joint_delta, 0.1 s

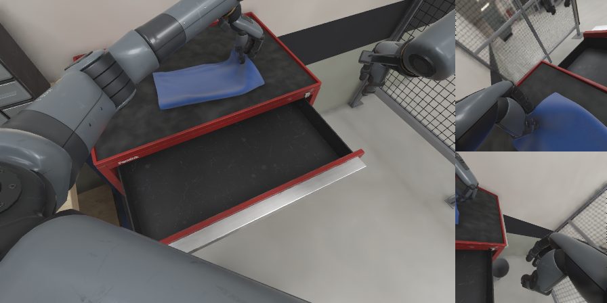R joints 68 66 -59 100 -124 62 -128, 630 -136 1092, 14 1 -99, 99 6 14, 26, tips 17 25 123, 25 68 125, 6 68 125, -14 68 121. L joints 59 37 -39 63 77 -69 -30, 724 181 1013, -3 5 -100, -58 81 6, 1, tips 16 -33 124, 24 -51 125, 6 -51 124, -13 -47 121. Torso joints 732. Camera 115 24 1473, 50 18 -84, 34 -94 0

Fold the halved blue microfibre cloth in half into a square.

R500500500500500500500501i500500500m500500500r500500499 L503504503504502492502499t503482494i499510496m500504498r500500500
